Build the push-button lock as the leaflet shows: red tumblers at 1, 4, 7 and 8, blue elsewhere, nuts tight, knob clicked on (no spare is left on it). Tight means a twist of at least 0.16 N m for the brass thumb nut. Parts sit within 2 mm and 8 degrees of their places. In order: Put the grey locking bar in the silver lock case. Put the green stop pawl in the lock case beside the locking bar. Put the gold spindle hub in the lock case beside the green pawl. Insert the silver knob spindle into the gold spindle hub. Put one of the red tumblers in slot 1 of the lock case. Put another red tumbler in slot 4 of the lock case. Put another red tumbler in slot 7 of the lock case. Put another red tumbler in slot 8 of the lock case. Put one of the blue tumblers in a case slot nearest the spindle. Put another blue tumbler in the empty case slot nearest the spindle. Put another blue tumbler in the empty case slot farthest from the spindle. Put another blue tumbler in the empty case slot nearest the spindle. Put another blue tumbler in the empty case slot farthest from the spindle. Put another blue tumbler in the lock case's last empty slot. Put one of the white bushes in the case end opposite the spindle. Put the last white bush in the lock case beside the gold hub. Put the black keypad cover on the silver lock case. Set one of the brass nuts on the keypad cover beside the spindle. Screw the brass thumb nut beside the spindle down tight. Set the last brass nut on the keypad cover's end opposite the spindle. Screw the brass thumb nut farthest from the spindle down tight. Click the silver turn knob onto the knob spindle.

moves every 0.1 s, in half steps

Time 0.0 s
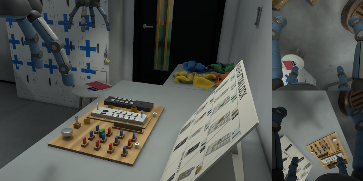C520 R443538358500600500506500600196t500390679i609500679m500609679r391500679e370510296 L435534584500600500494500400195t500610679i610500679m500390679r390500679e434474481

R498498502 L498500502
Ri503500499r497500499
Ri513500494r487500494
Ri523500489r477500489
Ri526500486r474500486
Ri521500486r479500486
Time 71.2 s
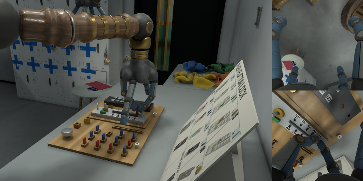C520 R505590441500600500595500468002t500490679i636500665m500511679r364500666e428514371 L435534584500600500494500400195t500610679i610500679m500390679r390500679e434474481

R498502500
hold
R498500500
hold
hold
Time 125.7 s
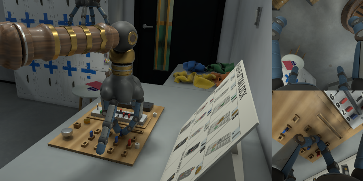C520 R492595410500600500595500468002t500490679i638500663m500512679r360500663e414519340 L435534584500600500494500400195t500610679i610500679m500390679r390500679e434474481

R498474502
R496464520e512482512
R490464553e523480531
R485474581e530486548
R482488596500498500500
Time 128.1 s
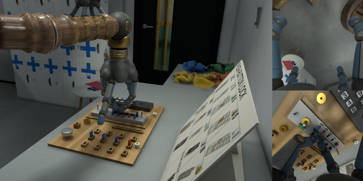C520 R488590439500600500595500469002t500490679i639500663m500512679r361500664e423517358 L435534584500600500494500400195t500610679i610500679m500390679r390500679e434474481

hold
R498502500
hold
hold
hold
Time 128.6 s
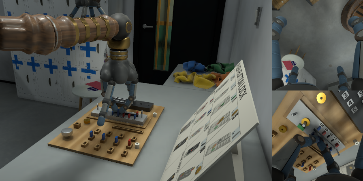C520 R488591439500600500595500469002t500490679i639500663m500512679r361500664e423518358 L435534584500600500494500400195t500610679i610500679m500390679r390500679e434474481

Rt500501500m500498499r499500499
Rt500499500m500499500r499500500
Rm500501500r499500500
Rt500498500m500502500
Rt500498500m500503500
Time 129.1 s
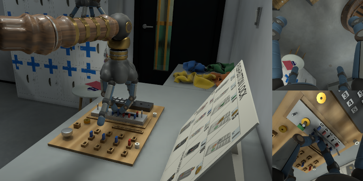C520 R488591439500600500595500469005t500488679i639500663m500513679r361500664e423518358 L435534584500600500494500400195t500610679i610500679m500390679r390500679e434474481

Rt500498500m500503500
Rt500498500i503500498m500502500r496500497
Ri505500496r494500495
R497492495i505500496r494500495
R496482491i504500497r496500496
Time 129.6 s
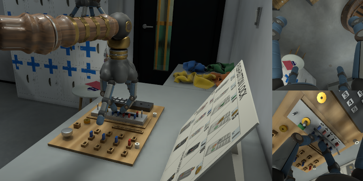C520 R488590439500600500595500469010t500486679i644500659m500515679r356500660e423518357 L435534584500600500494500400195t500610679i610500679m500390679r390500679e434474481

R491480474
R484488444i501500499r498500498e484496456
R480496419e473502438
R478498408r497500497e466502431
R475500406i504500497r495500496
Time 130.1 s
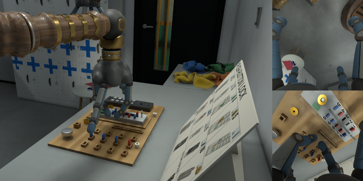C520 R483588421501600500595500469010t500486679i643500661m500515679r358500661e416517343 L435534584500600500494500400195t500610679i610500679m500390679r390500679e434474481

R475500406
R479510417i503500497
R483524438e472510464
R490532464
R497526485
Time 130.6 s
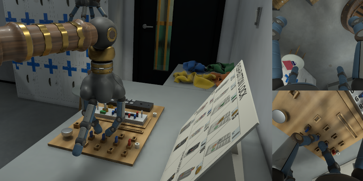C520 R479593404500600500595500469010t500486679i646500657m500515679r355500659e406520329 L435534584500600500494500400195t500610679i610500679m500390679r390500679e434474481

R496518497
R498506502
hold
hold
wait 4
R500498502
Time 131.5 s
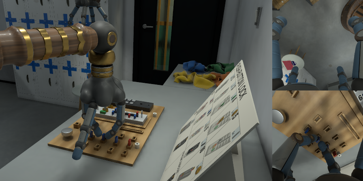C520 R479595404500600500595500469010t500486679i646500657m500515679r355500659e406521329 L435534584500600500494500400195t500610679i610500679m500390679r390500679e434474481

hold
R498498502
hold
Rt500503500m500497500r499500499
Rt500505500m500495500
Rt500506500m500494500
Rt500506500m500494500
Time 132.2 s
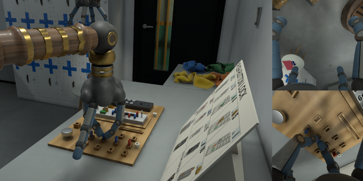C520 R479595404500600500595500469003t500490680i646500657m500512680r356500659e406521329 L435534584500600500494500400195t500610679i610500679m500390679r390500679e434474481

Rt500502499i499500501m500496498
Rt500501498i496500503r500500499
Ri495500505r501500501
Rt500502498i495500504
Ri496500503r499500499
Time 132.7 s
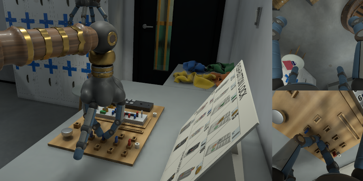C520 R479595404500600500595500469002t500490679i642500661m500511679r359500662e406521329 L435534584500600500494500400195t500610679i610500679m500390679r390500679e434474481

R498496502
R498484502
R499470504i499500501r501500501
R508456520r502500502
R521452542e536472537
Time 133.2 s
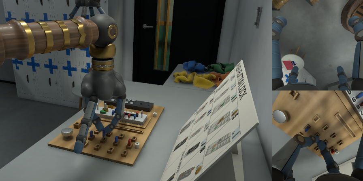C520 R480589406500600500595500469002t500490679i639500663m500511679r359500662e408519330 L435534584500600500494500400195t500610679i610500679m500390679r390500679e434474481

R533462565r500500499e548474560
R540478581e553482577
R543490587e551488587
R543496587e546492590
R541498585e540496591
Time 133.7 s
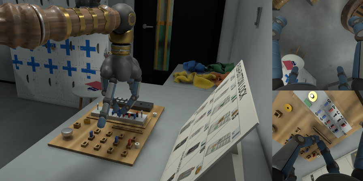C520 R491584426499600500595501469002t500490679i638500664m500511679r364500666e421513350 L436534584500600500494500400195t500610679i610500679m500390679r390500679e434474481

R540502581e534498590
R532512569e528498580
R523520551
R513522527
R503518507
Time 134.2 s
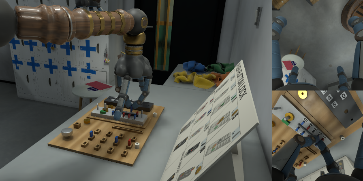C520 R500588443499600500595501469002t500490679i638500664m500511679r364500666e427513368 L435534584500600500494500400195t500610679i610500679m500390679r390500679e434474481

R498510498
hold
hold
hold
hold
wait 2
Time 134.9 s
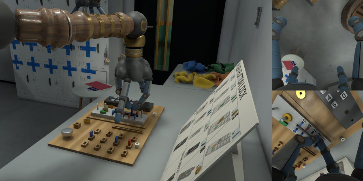C520 R500589443500600500595500469002t500490679i638500664m500511679r364500666e427514368 L435534584500600500494500400195t500610679i610500679m500390679r390500679e434474481

R496498497
hold
hold
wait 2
R498500502
hold
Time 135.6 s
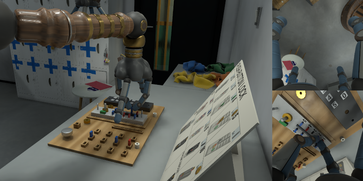C520 R500590443500600500595500469002t500490679i638500664m500511679r364500666e427514368 L435534584500600500494500400195t500610679i610500679m500390679r390500679e434474481

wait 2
R498498498
R498500498
R498504498
hold
R496502499
hold
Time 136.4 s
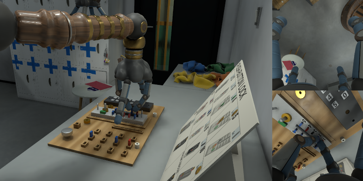C520 R500591443500600500595500469002t500490679i638500664m500511679r364500666e427515368 L435534584500600500494500400195t500610679i610500679m500390679r390500679e434474481

hold
hold
Rt500501500m500498499r497500498
Rt500499500m500499500r499500500
Rm500501500
Rt500498500m500502500
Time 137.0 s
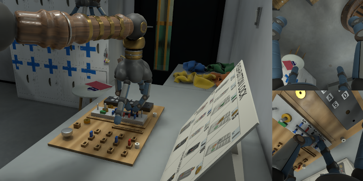C520 R500591443500600500595500469004t500488679i638500664m500512680r364500666e427515368 L435534584500600500494500400195t500610679i610500679m500390679r390500679e434474481

Rt500498500m500503500
Rt500497500m500503500
Ri503500497r496500497
Ri505500496r493500495
Ri506500495r493500494
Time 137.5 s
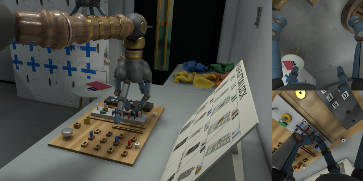C520 R500591443500600500595500469010t500485679i641500662m500515680r360500663e427515368 L435534584500600500494500400195t500610679i610500679m500390679r390500679e434474481

Ri505500496r495500496
R497492495m500500499r496500496
R496480487r496500496
R490478466
R482488434e484498444
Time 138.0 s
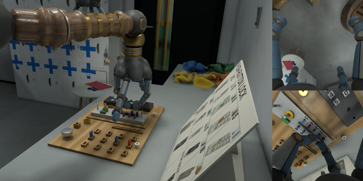C520 R499588439500600500595500469010t500485679i645500658m500515679r355500658e426514364 L435534584500600500494500400195t500610679i610500679m500390679r390500679e434474481

R475496406e472504422
R473498395e466508418
R473500395e460510419
R473500395e459506423
R475508406e461508436
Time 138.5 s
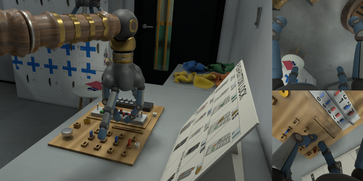C520 R492588412501600500595499469010t500485679i645500658m500515679r354500657e415516340 L435534584500600500494500400195t500610679i610500679m500390679r390500679e434474481

R478522423e466514453
R485532448
R494532479
R498522498
hold
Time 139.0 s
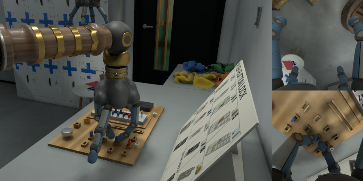C520 R489595400500600500595500469010t500485679i645500658m500515679r354500657e409520333 L435534584500600500494500400195t500610679i610500679m500390679r390500679e434474481

hold
R496496499
R496498499
Rt500506499m500496500
hold
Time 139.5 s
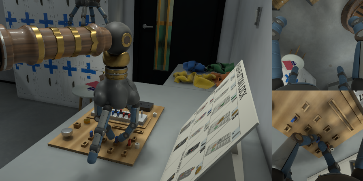C520 R489595400500600500595500469008t500486679i645500658m500514679r354500657e409520333 L435534584500600500494500400195t500610679i610500679m500390679r390500679e434474481

Rt500505500m500495500
Rt500503500m500497500
Rt500501499i499500501m500497498r502500502
Ri496500503r504500504
Ri495500504r505500505
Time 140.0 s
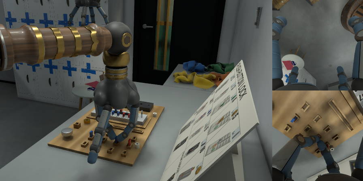C520 R489595400500600500595500469002t500490679i644500659m500512679r355500659e409520333 L435534584500600500494500400195t500610679i610500679m500390679r390500679e434474481

Ri496500504m500498499
Ri497500502r501500501
hold
hold
R500498502
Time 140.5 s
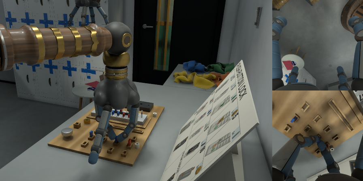C520 R489595400500600500595500469003t500490679i638500663m500512679r358500661e409520333 L435534584500600500494500400195t500610679i610500679m500390679r390500679e434474481

hold
hold
hold
R498484502
R497468506
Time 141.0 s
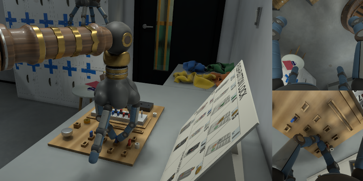C520 R489594401500600500595500469003t500490679i639500663m500512679r358500661e409519333 L435534584500600500494500400195t500610679i610500679m500390679r390500679e434474481

R500454524
R503450547e531470532
R507464572
R510480589
R510492598
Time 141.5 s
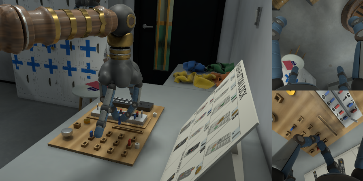C520 R491584415500600500595500469003t500490679i639500663m500512679r358500661e417514342 L435534584500600500494500400195t500610679i610500679m500390679r390500679e434474481

R511496596e539494576
R509498595e536492578
R509500593500498498500e530498579
R506510578e523506571
R504520558e514508554
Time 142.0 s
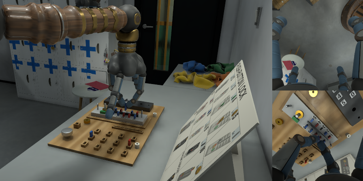C520 R494585440499600499595500469003t500490679i639500663m500512679r358500661e425513362 L435534584500600500494500400195t500610679i610500679m500390679r390500679e434474481

R502522531
R500518510
R498510498
R496502497
hold
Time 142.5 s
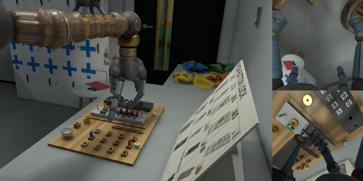C520 R495589444500600500595500469003t500490679i639500663m500512679r358500661e426515366 L435534584500600500494500400195t500610679i610500679m500390679r390500679e434474481

hold
R496500497500502498500
R496500497500504498500
hold
hold
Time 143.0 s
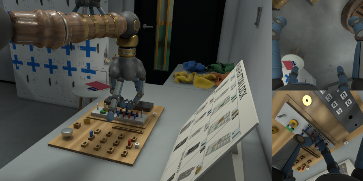C520 R495589444501600500595499468003t500490679i639500663m500512679r358500661e426515365 L435534584500600500494500400195t500610679i610500679m500390679r390500679e434474481

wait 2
R496500497
hold
R496502497
R498502500
R498502500
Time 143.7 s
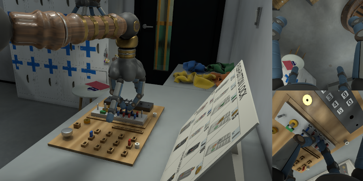C520 R495590444501600500595499468003t500490679i639500663m500512679r358500661e426516365 L435534584500600500494500400195t500610679i610500679m500390679r390500679e434474481

R498502500
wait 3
Rm500499499
Rt500499500m500499500
Rm500501500
Rt500498500m500502500
Rt500498500m500503500
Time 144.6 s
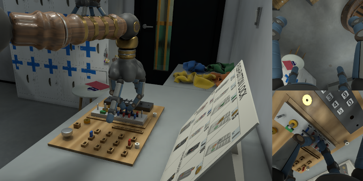C520 R495591444501600500595499468005t500488679i639500663m500513679r358500661e426516365 L435534584500600500494500400195t500610679i610500679m500390679r390500679e434474481

Rt500497500m500504500
Rt500492500i504500497m500507500r498500498
Ri505500496r497500497
Ri505500496r497500497
Ri504500497r495500496
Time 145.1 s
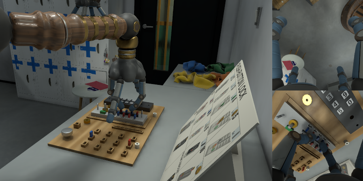C520 R495591444501600500595499468019t500481678i643500660m500520679r359500662e426516365 L435534584500600500494500400195t500610679i610500679m500390679r390500679e434474481

R498492500
R502482500t500497501
R522480504500510502500t500499501
R549488509497524504500
R566496514495534503500t500501500
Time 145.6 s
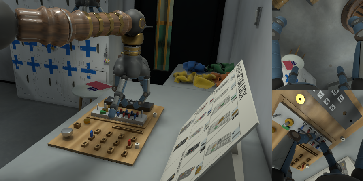C520 R500588445499600499592501460022t500479679i646500658m500520679r354500657e428514371 L435534584500600500494500400195t500610679i610500679m500390679r390500679e434474481

R570498515496538501500e522482600
R568500515496538501500e515478607
R559504511496528499500e509484605
R547510509496518497500e503492602
R540516505498510498500e495492601
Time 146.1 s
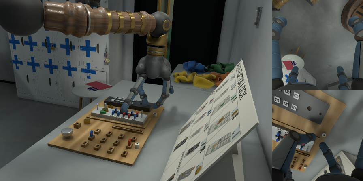C520 R518589448495600496576502435021t500480679i646500658m500520679r354500657e431509397 L435534584500600500494500400195t500610679i610500679m500390679r390500679e434474481

R524520504499504496500
R508520499499502496500
R500512498
hold
R494498497
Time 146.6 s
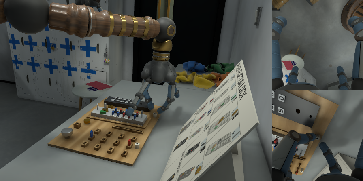C520 R522593449496600496575500434021t500480679i646500658m500520679r354500657e431509407 L435534584500600500494500400195t500610679i610500679m500390679r390500679e434474481

hold
R494500497
R494510497
R495518495
R494520497
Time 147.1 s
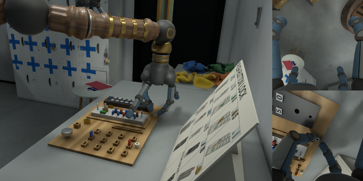C520 R522596449496600496575500434021t500480679i646500658m500520679r354500657e430511407 L435534584500600500494500400195t500610679i610500679m500390679r390500679e434474481

R494514497
hold
hold
hold
hold
hold
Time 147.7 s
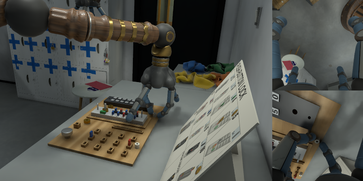C520 R522598449496600496575500434021t500480679i646500658m500520679r354500657e430512408 L435534584500600500494500400195t500610679i610500679m500390679r390500679e434474481

R491498496
hold
R491496494
hold
R494498497
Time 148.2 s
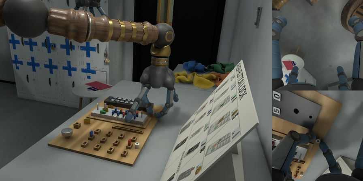C520 R521598448496600496575500434021t500480679i646500658m500520679r354500657e430512405 L435534584500600500494500400195t500610679i610500679m500390679r390500679e434474481

hold
R496498499
hold
R496498499
hold
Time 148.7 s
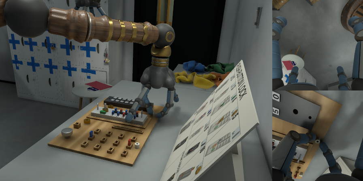C520 R522598449496600496575500434021t500480679i646500658m500520679r354500657e430512407 L435534584500600500494500400195t500610679i610500679m500390679r390500679e434474481

hold
hold
R494496497
R494494497
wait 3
Rt500505500m500495500
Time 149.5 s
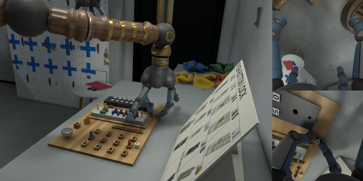C520 R522598449496600496575500434021t500480679i646500658m500520679r354500657e430512407 L435534584500600500494500400195t500610679i610500679m500390679r390500679e434474481

hold
Rt500505500m500495500
Rt500505500m500494500
Rt500505500m500494500
Rt500502499i499500501m500496498r501500501
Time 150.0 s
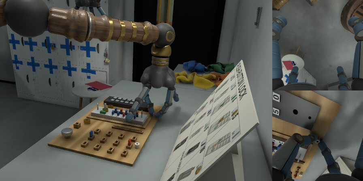C520 R522598449496600496575500434010t500486680i646500658m500515680r354500657e430512407 L435534584500600500494500400195t500610679i610500679m500390679r390500679e434474481

Rt500502497i496500504r504500503
Ri494500505r504500504
Rr505500504
Rt500502499r505500504
Ri497500502
